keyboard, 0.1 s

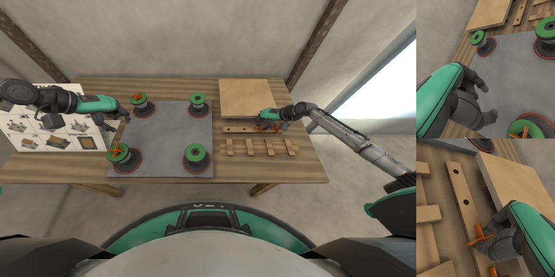R 268 565 416, 0 100 0, -71 0 71, 1, tips 15 35 124, 16 58 125, 6 44 66, -10 42 59, -21 41 53. L -304 382 291, 0 100 0, -70 0 -71, 21, tips 15 -22 124, 15 -72 125, 6 -43 74, -10 -40 66, -21 -39 60. Base. Head 0 55. Camera 577, 0 85 53, 100 0 0

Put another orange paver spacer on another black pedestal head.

R> r2 x1
